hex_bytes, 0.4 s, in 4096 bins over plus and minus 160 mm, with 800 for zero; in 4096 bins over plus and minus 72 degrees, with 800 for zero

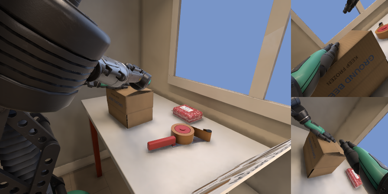R -37 225 628, -3 90 44, 5 -44 90, 28, tips 56 104 74, 27 142 98, 4 153 102, -18 142 101, -40 123 85. L -145 296 807, 43 89 15, -83 46 -31, 30, tips 55 -105 73, 27 -145 94, 4 -154 101, -18 -146 95, -39 -124 83. Base. Camera 435, 0 34 94, 100 -1 0

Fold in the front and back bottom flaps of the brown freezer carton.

78777475C800800800B2F8008008008008008008008008008067E482580080080080082C85A80C7FB805B5780380780D80080B80D80080080080380E8157F6806811800800800
